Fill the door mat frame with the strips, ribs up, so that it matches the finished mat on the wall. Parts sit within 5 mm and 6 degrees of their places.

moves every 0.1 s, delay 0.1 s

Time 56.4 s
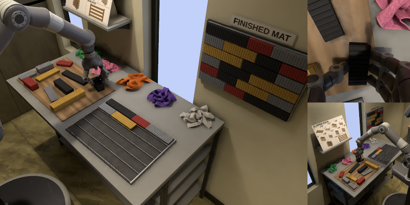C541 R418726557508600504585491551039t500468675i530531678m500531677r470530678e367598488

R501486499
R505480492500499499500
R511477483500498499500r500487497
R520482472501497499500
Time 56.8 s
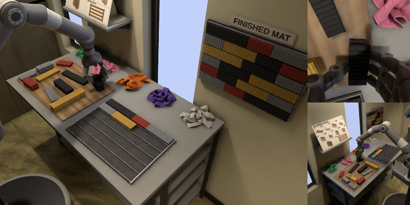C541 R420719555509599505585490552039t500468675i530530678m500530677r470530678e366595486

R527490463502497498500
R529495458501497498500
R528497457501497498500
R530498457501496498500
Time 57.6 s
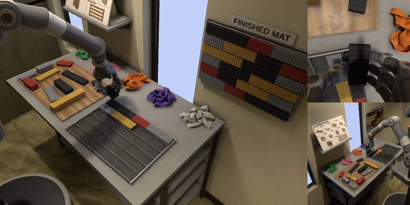C541 R445715519514598511578482560039t500468675i530530678m500530677r470530678e374586464

R531500458501497498500
R530500458502496498500
R529500458502496498500
R530500458502497498500
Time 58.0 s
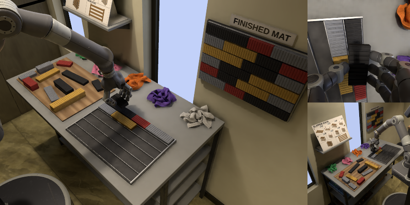C541 R458715500516598514574478564039t500468675i530530678m500530677r470530678e379586452

R531500459502497498500
R530501458502497498500
R530501459502497498500
R530505460502496498500
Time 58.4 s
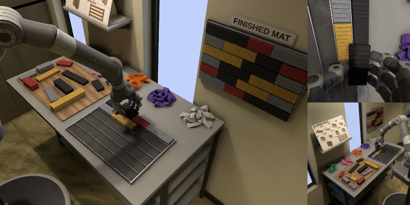C541 R472715482519597518570474567039t500468675i530530678m500530677r470530678e386588439

R529510462502496497500
R525514466502497497500
R518515473502497498500
R511513483502497499500
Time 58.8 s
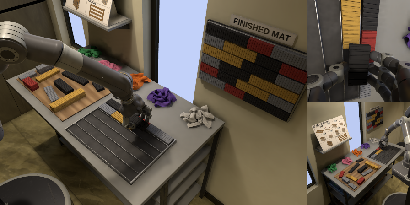C541 R483720466520596521565470570039t500468675i530530678m500530677r470530678e392595427

R507509490
R503504495500500499500
hold
R499499500500500499500
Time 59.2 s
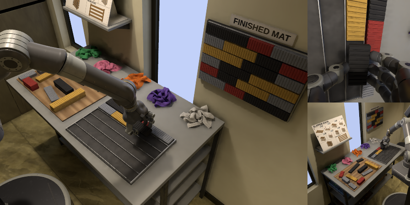C541 R486723462521595523563469571039t500468675i530530678m500530677r470530678e395599422

hold
hold
R501508499
R501516499500499500500
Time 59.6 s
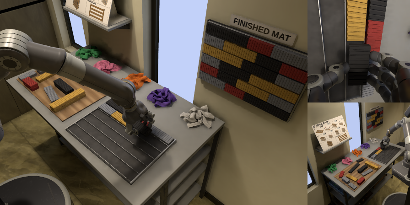C541 R486723462522595523563468571039t500468675i530530678m500530677r470530678e395599422

R500516499
R499511500
R497506501
R495503501
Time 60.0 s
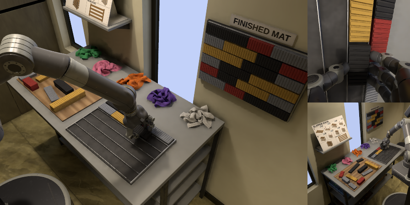C541 R486730462521595523562468572039t500468675i530530678m500530677r470530678e398602422

R496500500
R498499500
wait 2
Rt500512497i500493499m500494499r500493499
R499500500t500501500i500499500m500499500r500499500
Rt500498500i500501500m500501500r500501500
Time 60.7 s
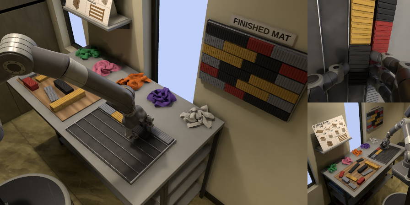C541 R485730462522595523562468572040t500468675i530531678m500531678r470531678e397602422

Rt500497500i500503500m500503500r500503500
R499501500t500497500i500504500m500504500r500504500
Rt500492500i500508500m500508500r500509500
Rt500490500r500507500
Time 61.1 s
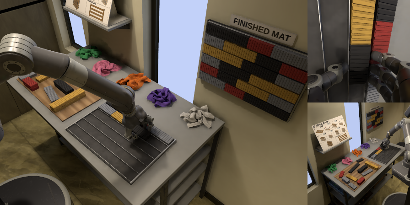C541 R485730462521595523562468572045t500466675i530535678m500534678r470534678e397602422

Rt500489500
Rt500489501
Rt500490501
Rt500491501
Rt500491501
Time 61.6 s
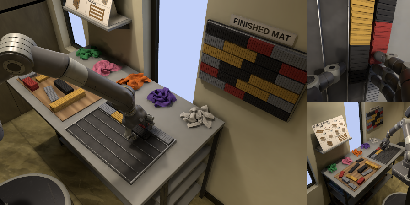C541 R485730462521595523562468572058t500459675i530540678m500540678r470540678e397602422

Rt500491501
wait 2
R499495498t500491502
R498487499
R495475502t500499501
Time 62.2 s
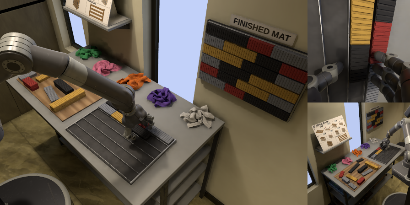C541 R484728462521595523562469572065t500452676i530540678m500540678r470540678e397601422

R489468507500500501500t500505500
R476471514499500501500t500507499
R464479521499500501500
R457488525499500502500
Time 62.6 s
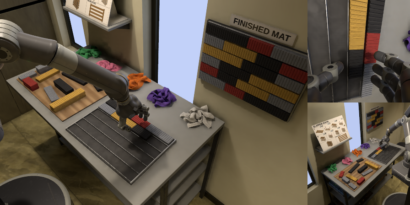C541 R476716466521595523563469572062t500455676i530540678m500540678r470540678e390592424

R455495526498500502500
R455499526
R454499526499500502500
R454500525498500502500
